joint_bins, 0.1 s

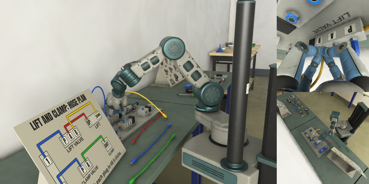R joints 22 -80 32 99 48 30 -2, 628 167 68, 60 -26 -76, 75 51 42, 5, tips 0 -10 153, 7 0 152, 0 14 156, -14 0 156. Torso joints 544. Base. Camera -464 916 521, 74 -62 -26, -65 -76 -3

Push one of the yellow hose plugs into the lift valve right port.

127 133 127 124 123 135 125 0 128 128 128 128 128 128 128 128 128 128 128 128 128 128 128 128
